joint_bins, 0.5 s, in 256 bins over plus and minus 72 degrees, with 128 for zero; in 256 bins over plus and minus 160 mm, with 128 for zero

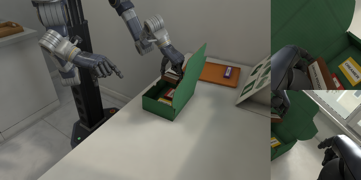R joints 37 5 3 135 50 -94 -34, 396 -247 194, 40 15 -91, 85 31 42, 72, tips 15 -12 123, 15 106 123, 6 44 74, -10 40 66, -22 39 60. L joints -7 39 -29 92 -1 -94 31, 535 6 125, 0 0 -100, -100 8 0, 50, tips 15 -2 124, 15 -90 125, 6 -46 62, -11 -43 56, -22 -42 51. Torso joints 531. Base. Camera 853 -662 565, -51 64 -57, 80 60 -4

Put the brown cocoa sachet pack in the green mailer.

128 128 128 128 128 128 128 191 128 128 128 128 128 128 128 128 128 128 128 128 128 128 128 114 125 124 105 116 145 152 93 128 128 128 128 128 128 128 128 128 128 128 128 128 128 128 128 128 128 128
